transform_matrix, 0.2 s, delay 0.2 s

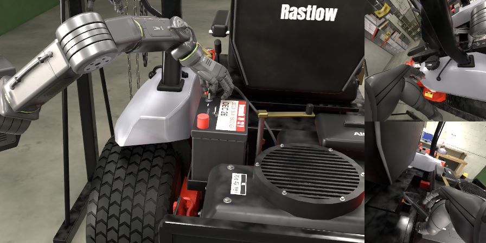R 579 -358 1319, 31 22 -93, 53 -85 -2, 43, tips 9 12 104, 18 67 105, 3 68 105, -10 66 102, -18 32 46. L 404 -80 1495, 0 0 -100, -100 0 0, 81, tips 13 10 103, 18 -89 104, 3 -90 105, -11 -90 102, -24 -88 86. Camera -148 -1189 1780, 53 72 -45, 81 -59 0
right matrix: 0.791 0.526 0.311 0.579 0.480 -0.850 0.217 -0.358 0.379 -0.023 -0.925 1.319; gripper: 0.043; thumb: 0.009 0.012 0.104; index: 0.018 0.067 0.105; middle: 0.003 0.068 0.105; ring: -0.010 0.066 0.102; little: -0.018 0.032 0.046
left matrix: 0.000 -1.000 -0.002 0.404 -1.000 0.000 0.002 -0.080 -0.002 0.002 -1.000 1.495; gripper: 0.081; thumb: 0.013 0.010 0.103; index: 0.018 -0.089 0.104; middle: 0.003 -0.090 0.105; ring: -0.011 -0.090 0.102; little: -0.024 -0.088 0.086

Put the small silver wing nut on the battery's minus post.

right matrix: 0.787 0.551 0.276 0.577 0.508 -0.834 0.216 -0.362 0.350 -0.030 -0.936 1.339; middle: 0.003 0.067 0.105; ring: -0.010 0.068 0.102; little: -0.017 0.032 0.046
left matrix: 0.000 -1.000 -0.001 0.403 -1.000 0.000 0.001 -0.080 -0.001 0.001 -1.000 1.496
